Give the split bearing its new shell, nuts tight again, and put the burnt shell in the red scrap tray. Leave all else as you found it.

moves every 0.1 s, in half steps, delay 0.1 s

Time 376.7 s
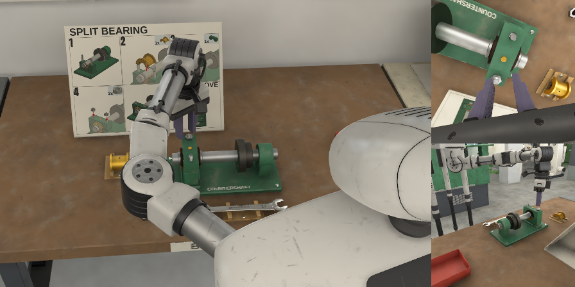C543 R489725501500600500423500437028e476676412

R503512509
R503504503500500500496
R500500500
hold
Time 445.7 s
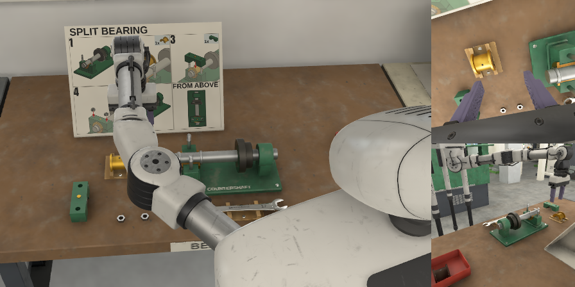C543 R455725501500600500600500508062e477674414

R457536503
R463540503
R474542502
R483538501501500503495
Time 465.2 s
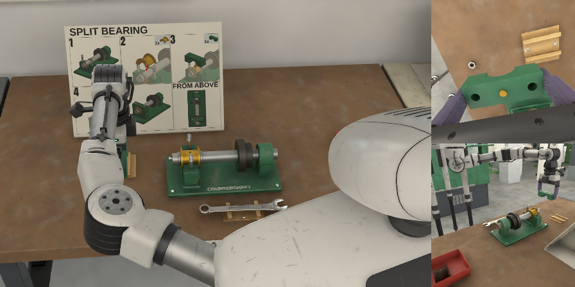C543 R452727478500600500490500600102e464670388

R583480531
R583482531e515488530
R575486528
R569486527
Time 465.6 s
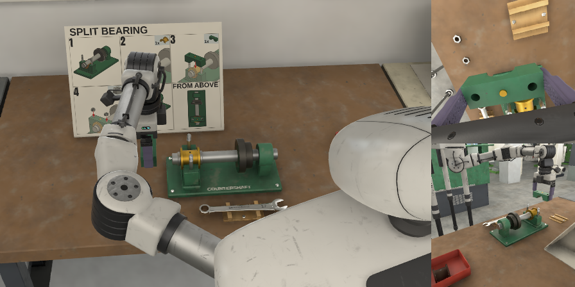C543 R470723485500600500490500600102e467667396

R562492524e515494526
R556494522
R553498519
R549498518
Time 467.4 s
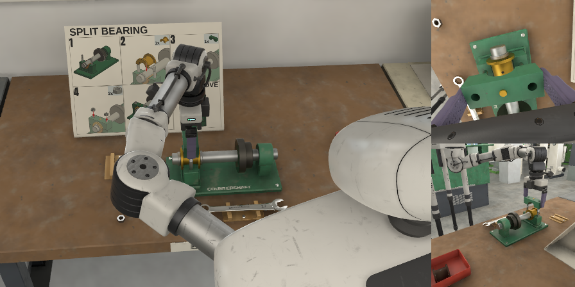C543 R490725493500600500490500600102e472668405

R501502498
R501504498
R499502497
R499502497
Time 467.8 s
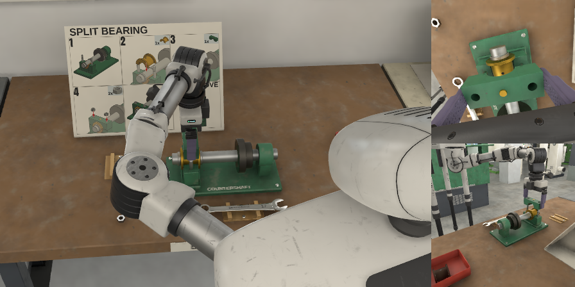C543 R490727493500600500490500600102e472669405

hold
R500498500
hold
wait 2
R501500498
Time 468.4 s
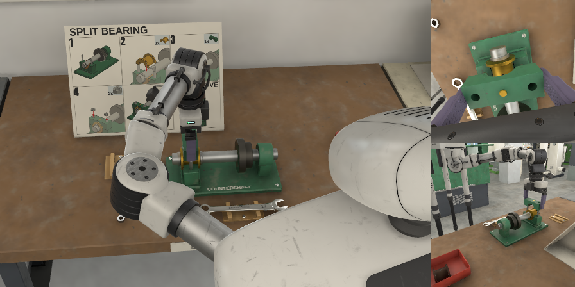C543 R490727493500600500490500600102e472669405

R501506498
R500510500
R502510501
R502508501
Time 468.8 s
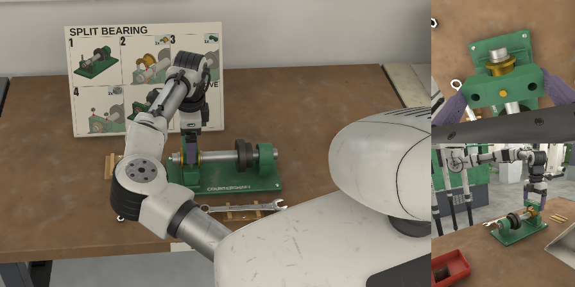C543 R490730493500600500490500600102e472670405

R503510499e498500499
R500510500
R500510500
R500510500
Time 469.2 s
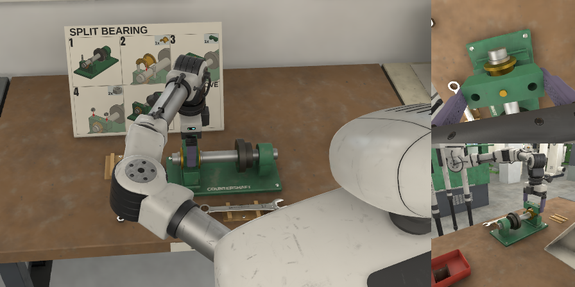C543 R490732493500600500490500600102e471671405

R500510500
R501508498
R499508497
R500506500
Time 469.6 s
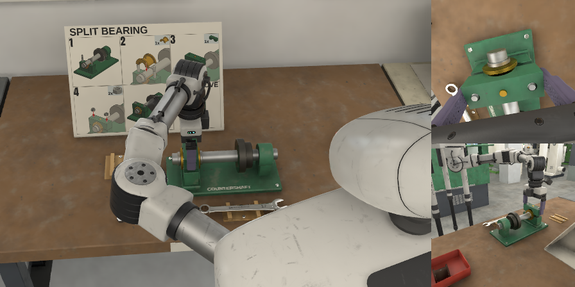C543 R490735493500600500490500600102e471673405

R500506500
R502504501
R500502500
R500502500
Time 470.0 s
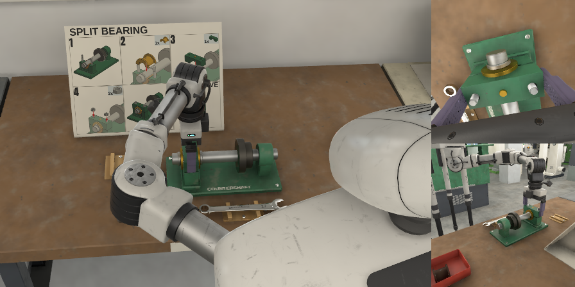C543 R490737493500600500490500600102e471674405

hold
R501500498
hold
hold
R500498500
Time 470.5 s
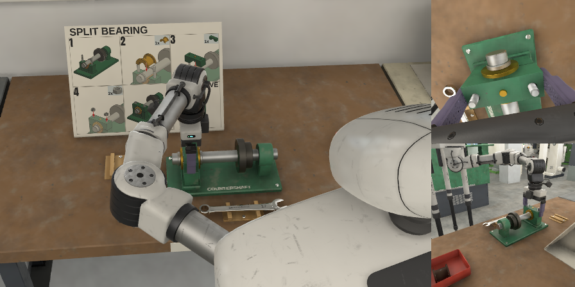C543 R490738493500600500490500600102e471674405

R500500500
R500502500
hold
hold
R500506500500500500514
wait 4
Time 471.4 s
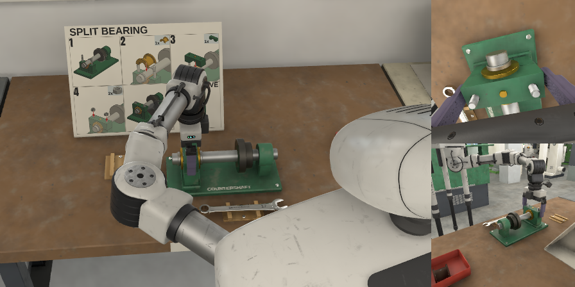C543 R490739493500600500490500600110e471675405

hold
hold
hold
R499488502
R500474500e503480499
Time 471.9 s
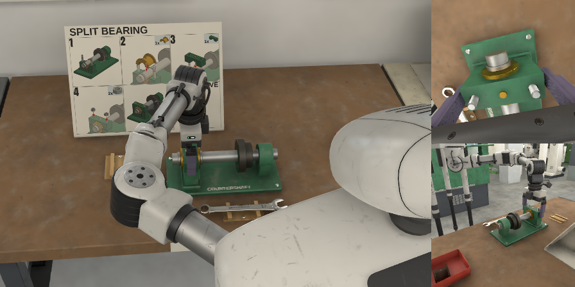C543 R490739493500600500490500600110e471675405

R500464500
R500464500
R500464500
R501466498500500500495
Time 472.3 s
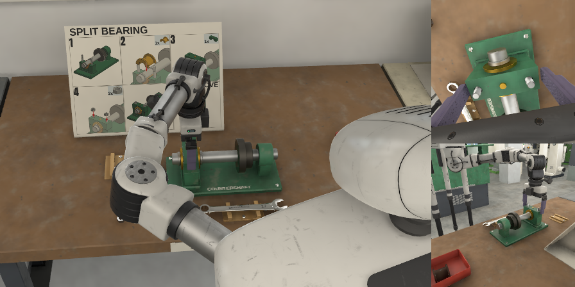C543 R490732493500600500490500600110e472670405

R492468493
R483470488500498500488
R473476479
R470480476500498500486e488486471
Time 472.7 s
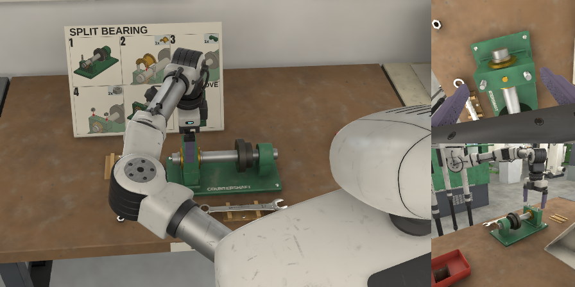C543 R488725491500600500489500599098e470668402

R464490469
R455498464500500500487
R445506455
R439516447500498500485e472502443
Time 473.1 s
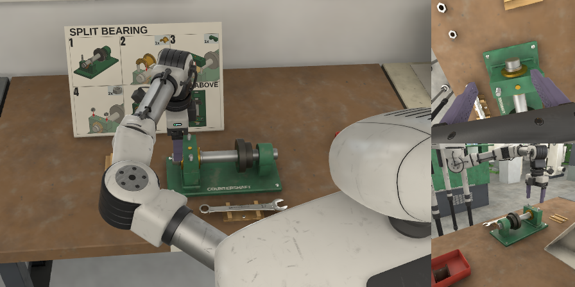C543 R480724485500600500489500599076e466667394

R434526439
R431534434500498500486
R431540434e477520436
R434540439498498499491
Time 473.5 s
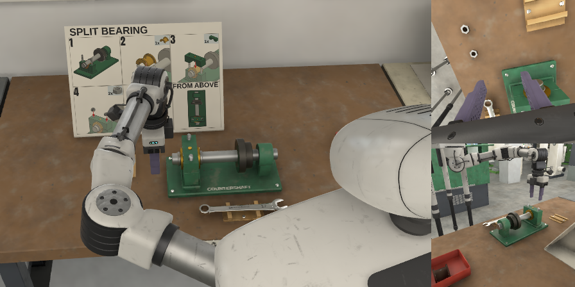C543 R469728474500600500488500599048e462669384

R442540446
R452542453500500500493
R460548460e490518461
R467550466500500500496
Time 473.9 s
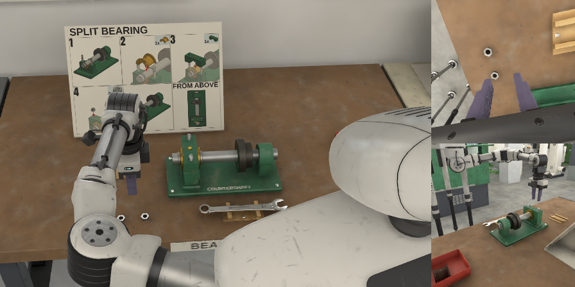C543 R457736463500600500487500599032e459673373

R473552472
R479550481
R487542489
R493534496
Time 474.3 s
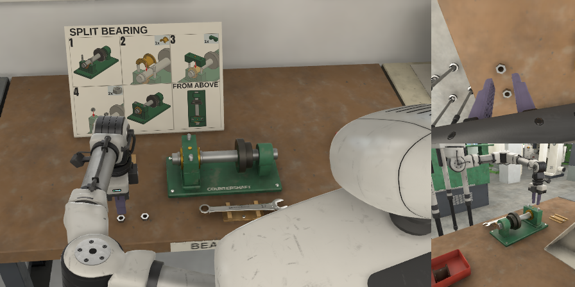C543 R451747457500600500487500599028e457678368

R498524499
R500518500
R502510501
hold
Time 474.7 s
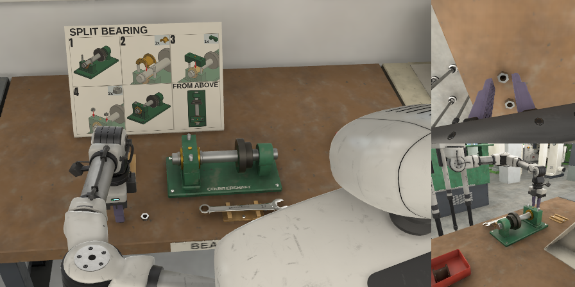C543 R450752457500600500487500599028e457681367

hold
R500500500
hold
R500502500
R500506500
R500512500500500500503
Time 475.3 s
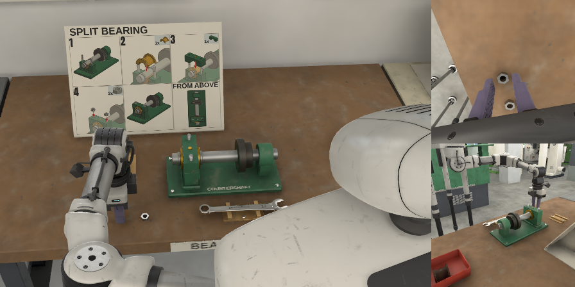C543 R450753457500600500487500599028e457682367

R500514500e499500502
R500514500
R499512502500500500495
R499510502
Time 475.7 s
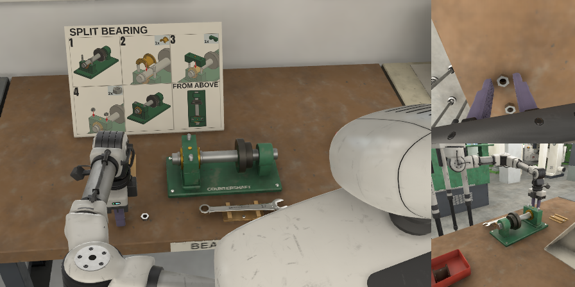C543 R450756457500600500487500599031e457682368

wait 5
R500500500500500500474
hold
hold
hold
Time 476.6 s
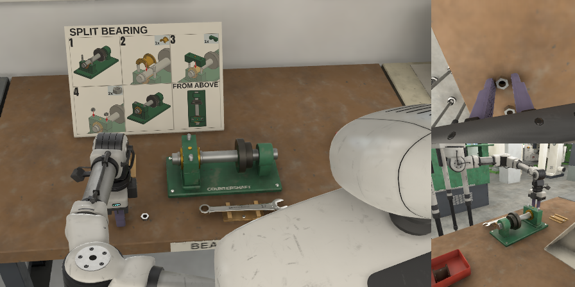C543 R450756457500600500487500599026e457683368

hold
hold
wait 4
R500494500
R501488498
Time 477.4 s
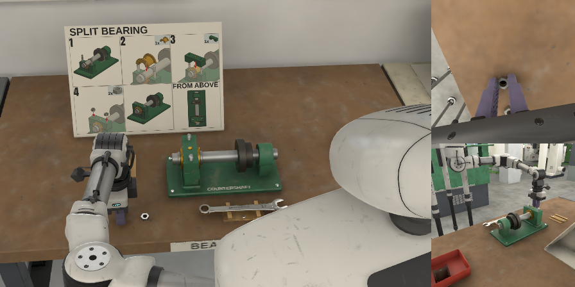C543 R450756457500600500487500599016e457683368

R501482498
R500480500
R506468508500496500500
R512456514500492500500
